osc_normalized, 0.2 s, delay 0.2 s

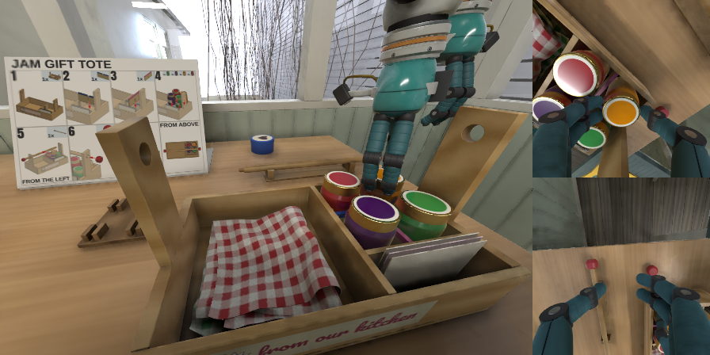R 510 -381 162, 0 0 -100, -100 0 0, 41, tips 0 -29 145, 12 28 147, -12 28 147. L 400 -234 98, -9 -8 -99, 65 -76 1, 50, tips 0 34 146, 12 -33 147, -12 -33 146. Base. Head -10 30. Camera 197 -16 229, 85 -15 -50, -17 -99 0

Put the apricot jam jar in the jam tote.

[0.000, 0.000, 0.000, 0.000, 0.000, 0.000, 0.36, 0.000, 0.000, 0.000, 0.000, 0.000, 0.000, 0.000, 0.000, 0.000, 0.000, 0.000, 0.028, 0.000, 0.000, 0.000, 0.20, 0.000, 0.000, 0.000, 0.000, 0.000, 0.000, 0.000, 0.000, 0.000, 0.000, 0.000, 0.000, 0.000, 0.000]
